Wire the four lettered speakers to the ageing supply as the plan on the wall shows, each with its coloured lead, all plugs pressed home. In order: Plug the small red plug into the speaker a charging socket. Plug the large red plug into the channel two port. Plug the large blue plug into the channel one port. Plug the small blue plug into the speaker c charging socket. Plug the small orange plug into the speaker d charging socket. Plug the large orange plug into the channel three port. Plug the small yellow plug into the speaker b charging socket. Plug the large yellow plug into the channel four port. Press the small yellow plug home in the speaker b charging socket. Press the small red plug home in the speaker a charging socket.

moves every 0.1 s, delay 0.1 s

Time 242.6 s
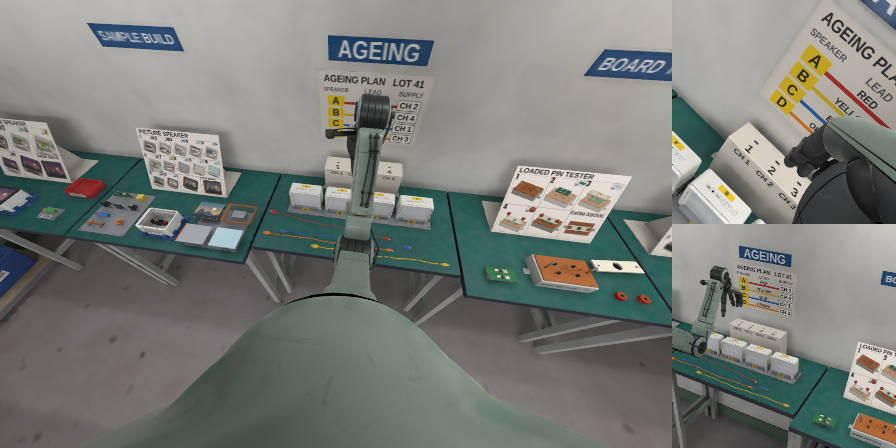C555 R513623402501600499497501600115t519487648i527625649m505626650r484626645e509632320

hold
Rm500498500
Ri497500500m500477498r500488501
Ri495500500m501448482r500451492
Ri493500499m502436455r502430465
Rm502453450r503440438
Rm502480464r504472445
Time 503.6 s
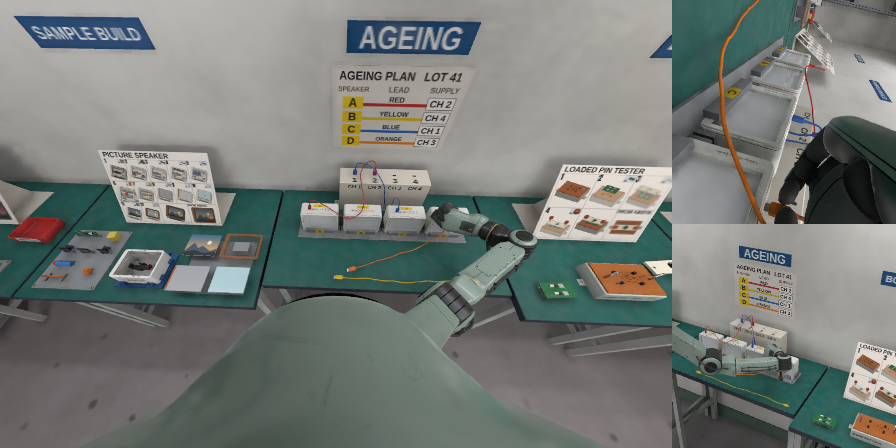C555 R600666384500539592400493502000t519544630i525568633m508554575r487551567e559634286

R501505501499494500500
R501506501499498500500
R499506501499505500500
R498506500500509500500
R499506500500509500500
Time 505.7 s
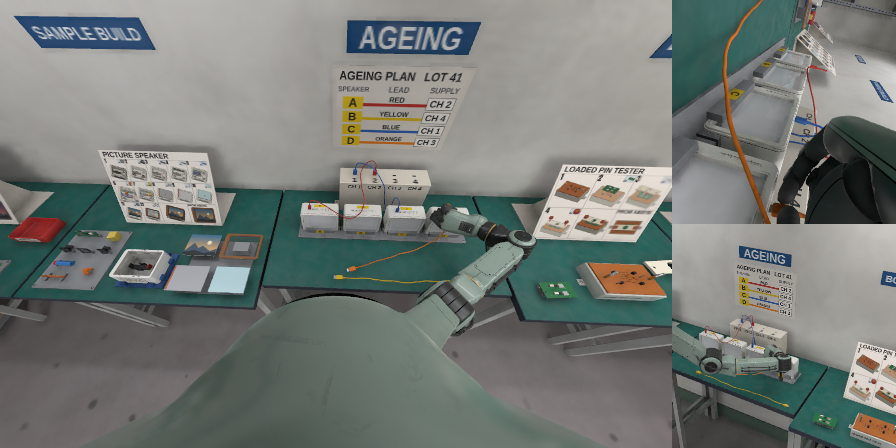C555 R600667384499539592400493502000t518546628i525568633m508554575r487551567e560634287

R501507502
hold
hold
hold
R501506502500501502500
R501505502500501504500
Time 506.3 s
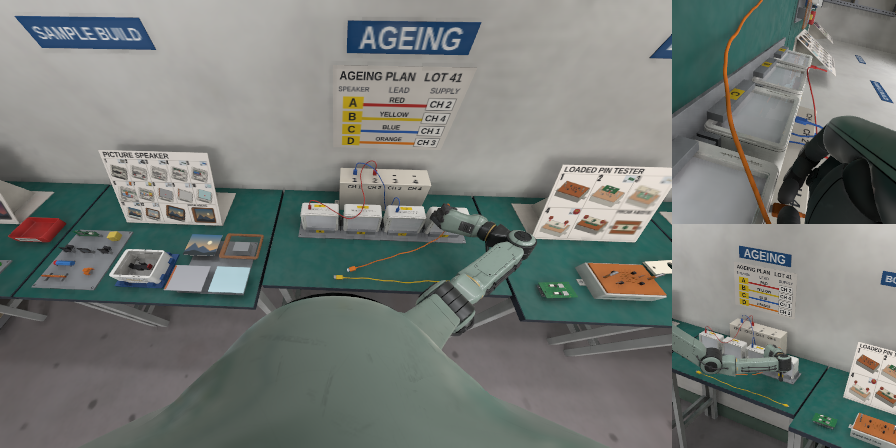C554 R600667384499539592400493502000t518546628i525568633m508554575r487551567e560633287

R501504502500500506500
R501504502500500507500
R501504502500500506500
R500505502500501505500
hold
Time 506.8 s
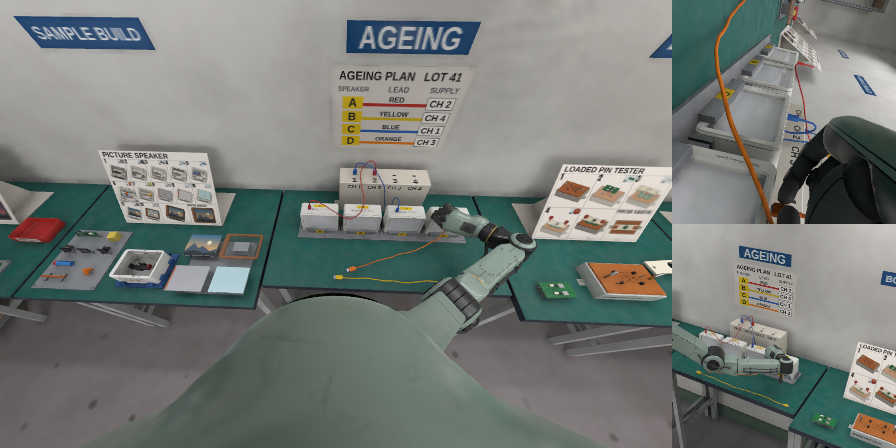C555 R600667384496538592401484502000t518546628i525568633m508554575r487551567e562630288

R500506502499500501500
R500507502
R499508502
hold
R499509502
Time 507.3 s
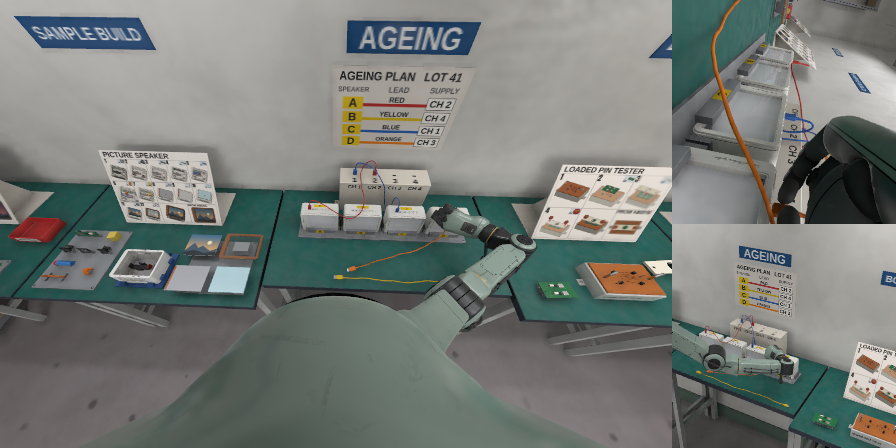C554 R600667384495538592402481502000t518546628i525568633m508554575r487551567e563629288

hold
hold
hold
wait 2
R500507501
R500508501
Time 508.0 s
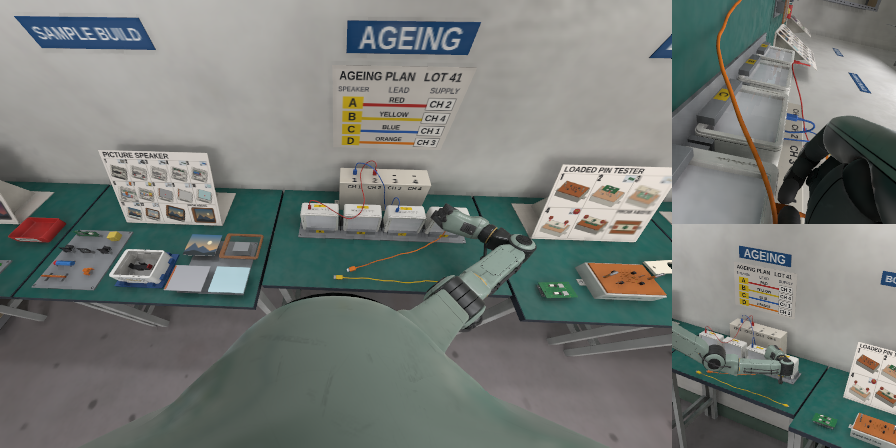C554 R600668384495538592402481503000t518546628i525568633m508554575r487551567e563629288

hold
hold
hold
hold
R499504501t507514493i503483489m500500502r500500501
R499500501t506502499i501495494m500499506r500498505
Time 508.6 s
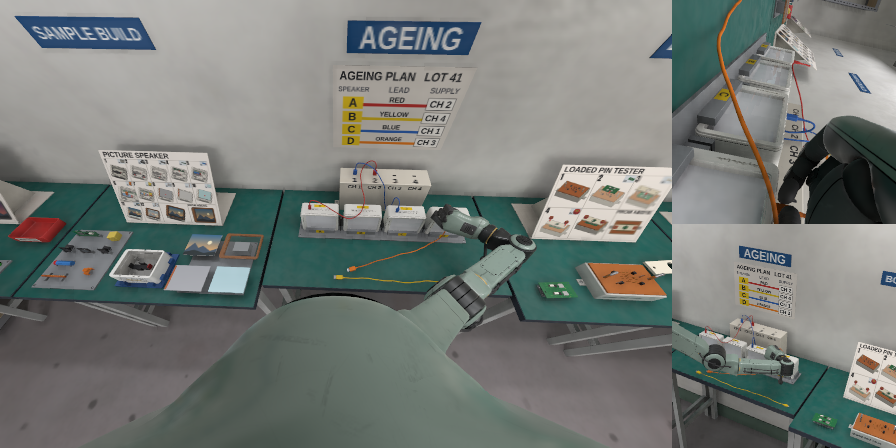C554 R600668384495538592402481502000t518546628i525568633m508554575r487551567e564629288

R499499501t504490500i499509497m500497510r500497508
R499499501t503487501i498515498m500499509r500499507
Rt503485502i498516500m500500508r500499507
R500500500t503487501i499508500m500501505r500500505
Rt503490500i500501500
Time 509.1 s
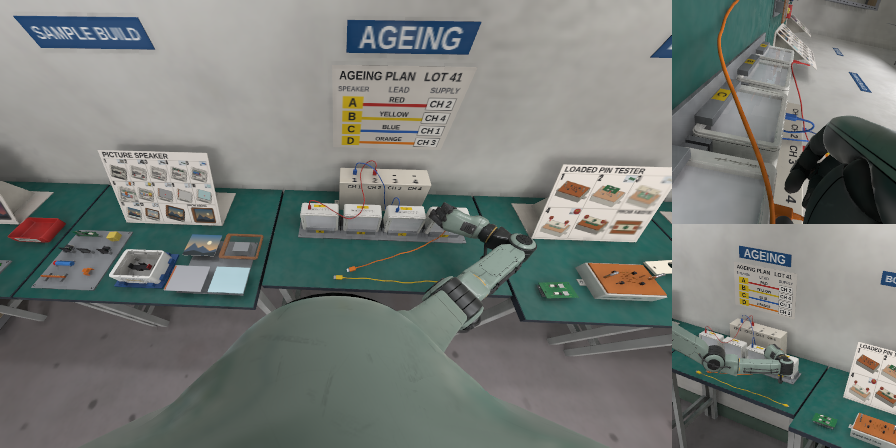C555 R600667384495539592402481503015t521533629i523582630m508552588r487549577e563630288

R501501499t503493500
R500500496t503495500
R500498492
R500497487t503499500
R500495483t503500501
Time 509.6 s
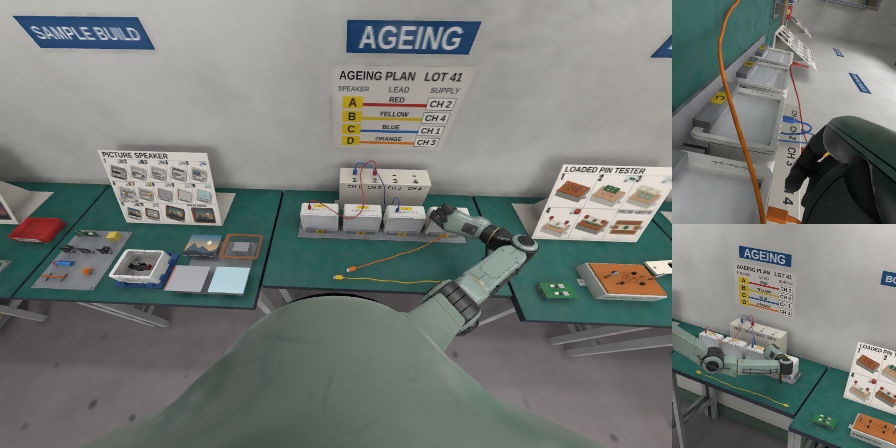C555 R600667382495539592402481503022t522526628i523582630m508552589r487549579e562632286

R500493480t502501501
R499492479t500503500
R499492480t498504500
R499493482
R499496490
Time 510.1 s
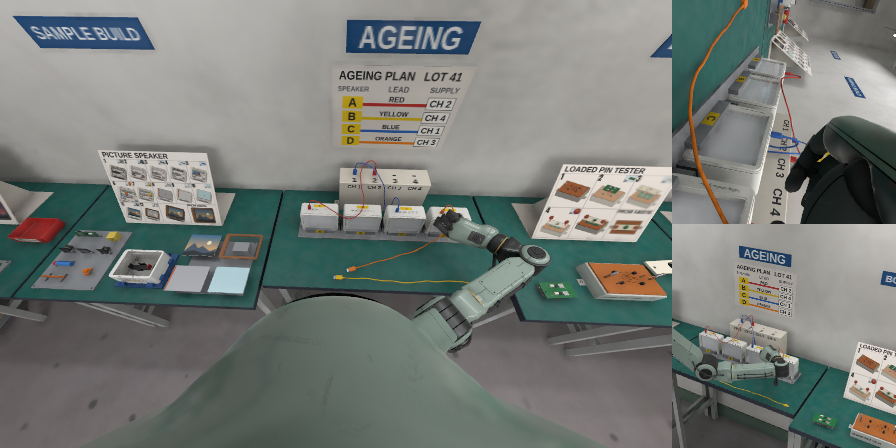C555 R599663372495539592402481503020t524528629i523582630m508552589r487549579e558639279

Rt499501500
R500500500
hold
R499500500499500500500t500501500i500498500
R492500498494503499500t500500499i500499500
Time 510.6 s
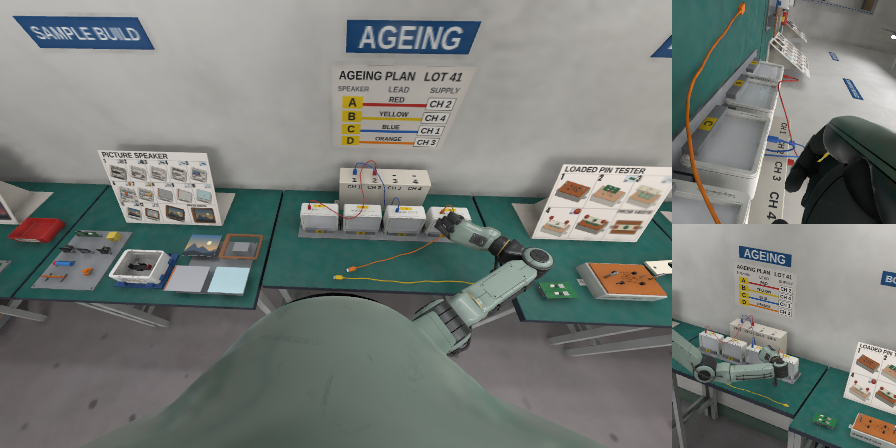C555 R599662369495539592402481503017t522531629i523582630m508552589r487549579e557640277

R484499495489506499500t500504499i500496499m500500499r500500499
R478499493487507499500t500501500i500499500m499500500r500499500
R476499493485508500500t500501500i500498500
R475500493483510501500i500500501m500500501r500500501
R473501491481511502500t500501500i500499500
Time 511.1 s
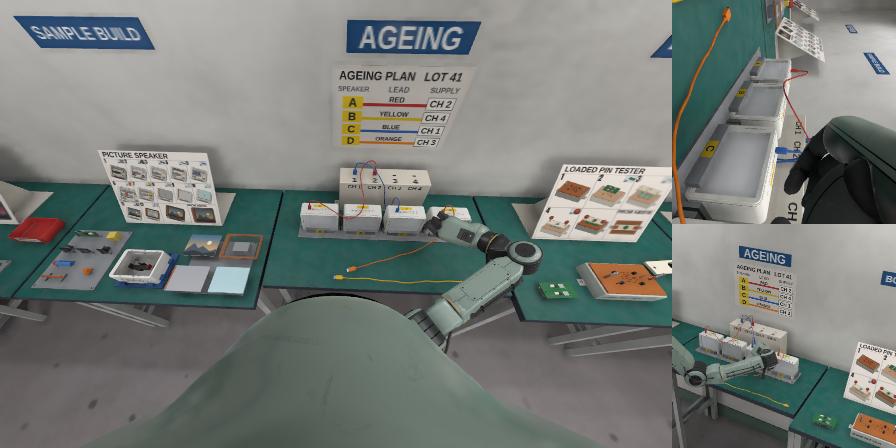C555 R590662365507560580403485520014t522533628i523579630m507552589r487548579e546649274

R469502489479512503500i500501500
R465505486477514505500i500500499
R463509484477516508500i500501500
R463512482477517511500i500499500
R464514480478517513500
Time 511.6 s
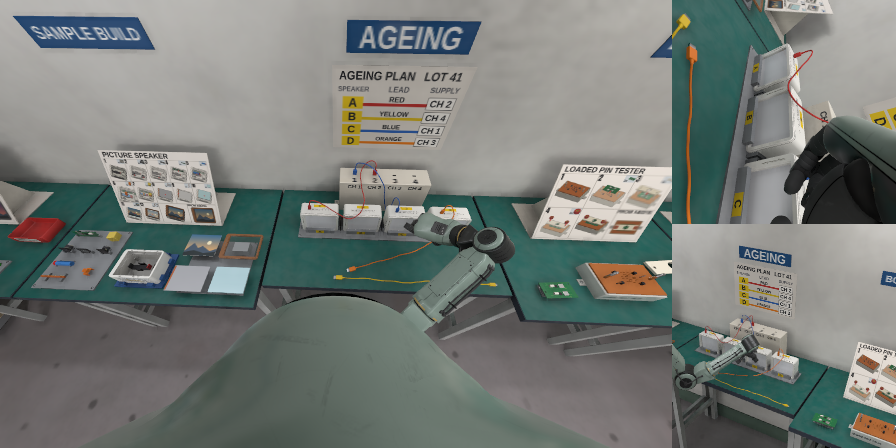C555 R571667356517588545414491551013t522534628i523579630m508552590r487549580e532656272

R465515480479517515500
R465516481480518516500
R464516482482518517500
R463517484484518518500
R462519487486517519500
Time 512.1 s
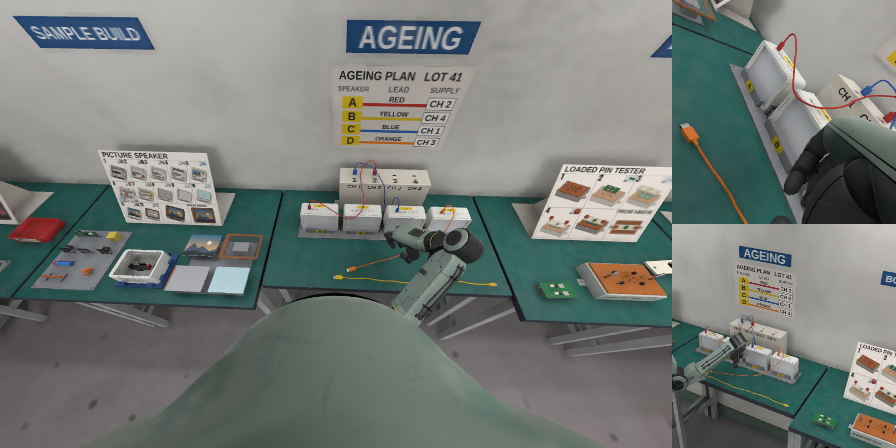C555 R552675345500600508437493577013t522534628i523579630m508552590r487549580e520661268

R460521491488517519500
R459521496490517517500
R459521500491516516500
R464519502493513514500
R470516503495511511500
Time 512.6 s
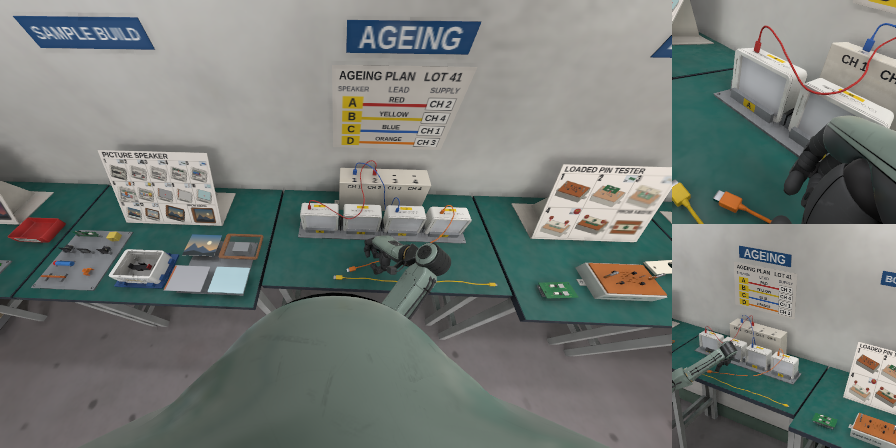C555 R526687340464593491470498595013t522534628i523579630m508552590r487549580e508665258

R481510502498507507500
R493504500500503503500
hold
R501500500
hold
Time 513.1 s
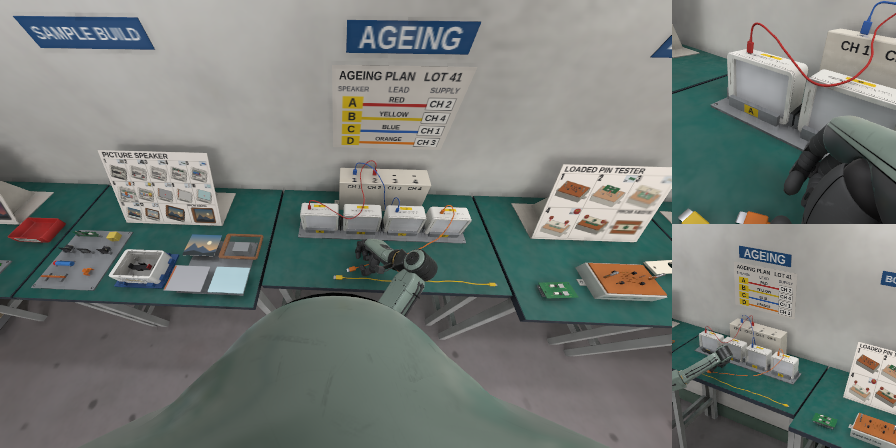C555 R519690341455589491479498598013t522534628i523579630m508552590r487549580e503665253

hold
R494505498
R489510496
R489514495
R492515496
R495515498
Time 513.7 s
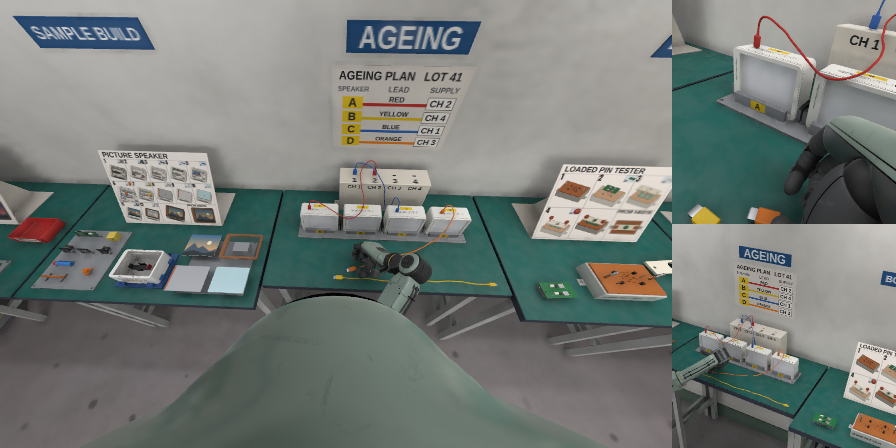C555 R516694340455589491478498598013t522534628i523579630m508552590r487549580e501666250

R497512499
R499509499
R500506499
Ri500501500
R499504500
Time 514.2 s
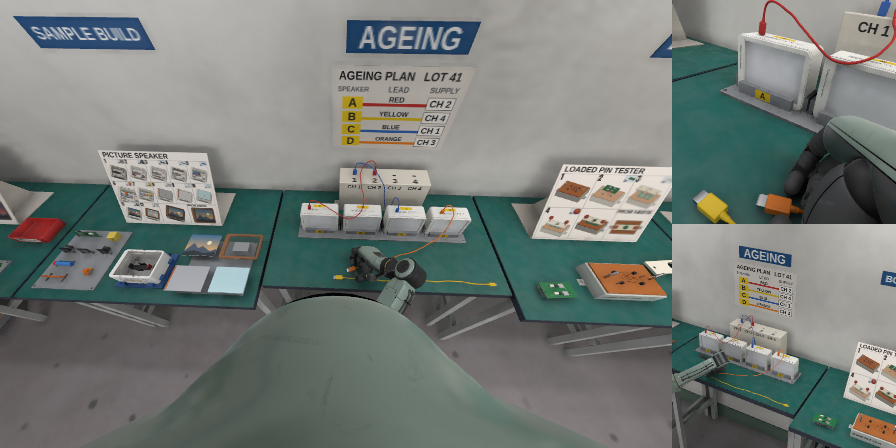C555 R514700339455589492478498598012t523534627i523579630m508552590r487549580e499666249

Rt499499502
Rt498499502
R499504500500499500500t498500502i500499501
Rt498504501i500496501
R499504500500500500500
Ri501495500
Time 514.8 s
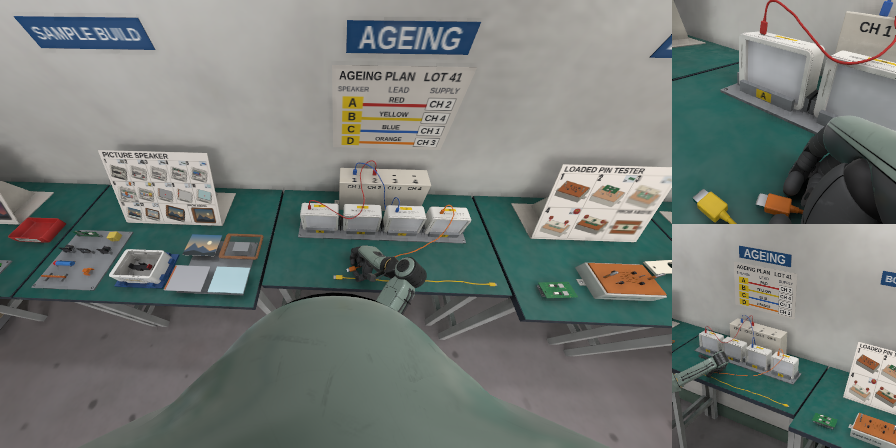C555 R514700339456589491478499597010t524535628i524577630m508552590r487549580e499666249

Rt499503500i501495500
Ri501495500
Ri500495500
Rt498503501i500495500
Rt499499501i500499500
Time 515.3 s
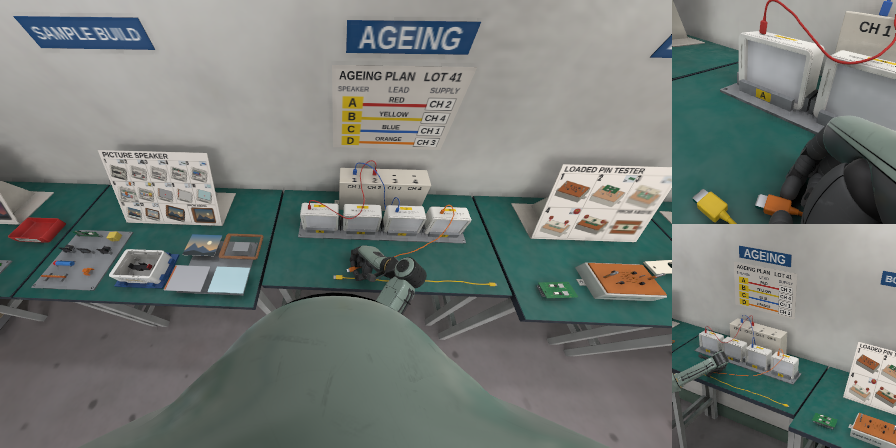C555 R514700339456589491478498597005t524538628i524570630m508552590r487549580e499666249

Rt499502500i501497499m500500498r500500498
Rt499505498i501496497m500499496r500500496
Ri501495498
Rm500500496r500500496
Rt499505499m500500496r500500497
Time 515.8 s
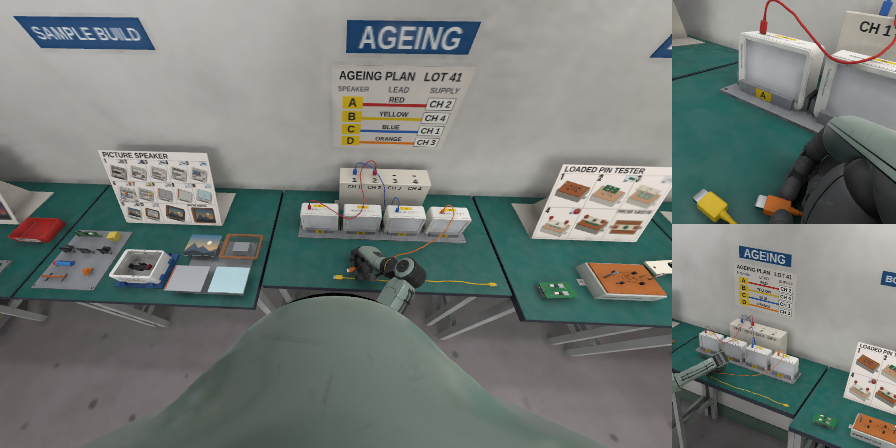C555 R514700339456589491478498597003t524538627i525569630m508552586r487549576e499666249

Ri500495498m500500496r500500497
Rm500500496r500501497
hold
Rm500500496r500501497
hold
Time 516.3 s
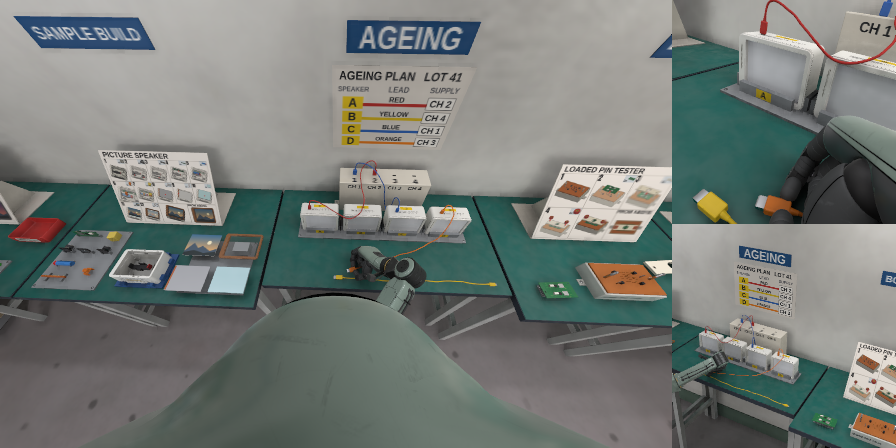C555 R514700339456589491478498597003t524538627i524569630m508552580r487550572e499666249

R499502500m500501497r500501497
R499500500
R499496500
R500492500m500501499r500501499
R500489500t500504499i501496498
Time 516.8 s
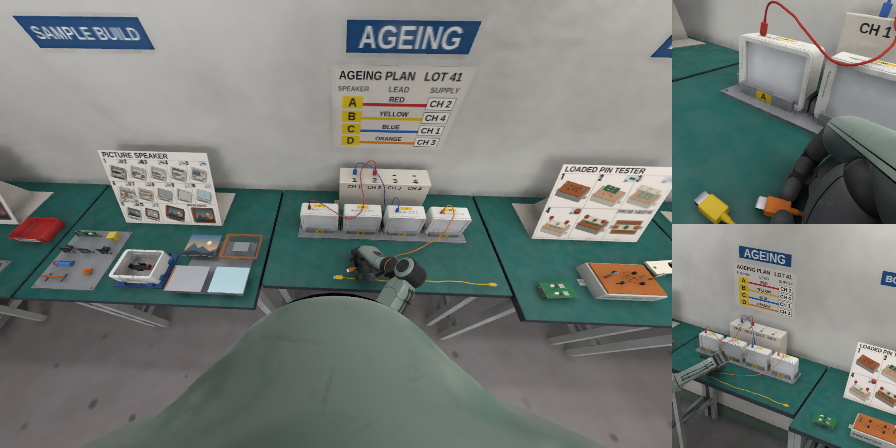C555 R514698339456589491478499597003t523539628i524569631m508553577r487551568e499666248

R500488500t500502500i501497499m500500501r500500501
R500492500m500500503r500499502
Ri500497499m500499504r500499503
hold
hold
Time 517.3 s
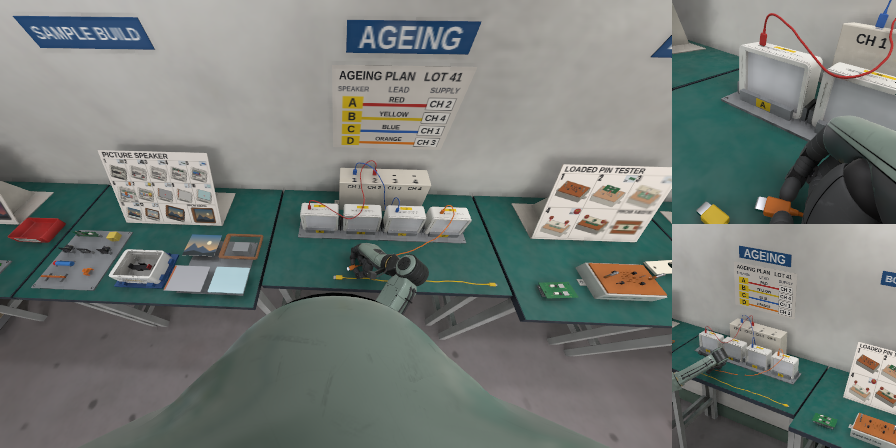C555 R514695339456589491478498597004t523538629i524569631m508553580r487550570e500666249

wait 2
Rm500500501r500499501
hold
R501494502501498498500
R503482505502495495500
R505470508504492491500
R507461512506488487500t500503499
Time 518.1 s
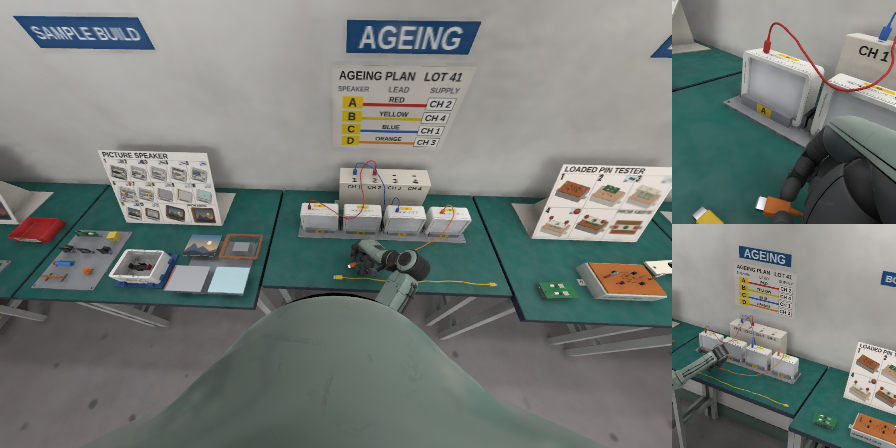C555 R515689340461592491473497596004t523538629i524569631m508553581r487549572e501666251

R510456517508485484500t500504498r500501500
R513455522511482482500t500503499m500500499r500501499
R515455526514481481500
R516455529515481480500
R517457532517482481500t500503499
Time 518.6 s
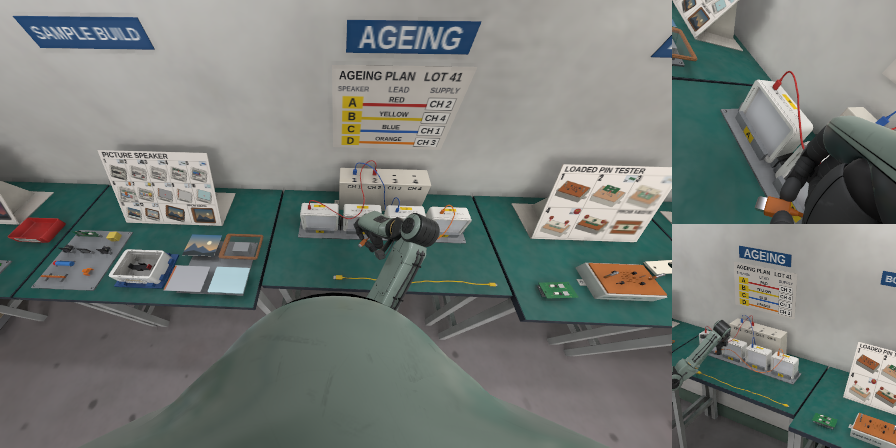C555 R524665352495600505442493581003t522538629i524569631m508553580r487550571e511663267

R516459535518482483500t500504499i501496498
R518464536519482484500t500505498m500501498r500500499
R520469537521483485500i501495497r500501498
R522474539521483487500t501505498m500501497
R524478541521483489500i501494497r500501498
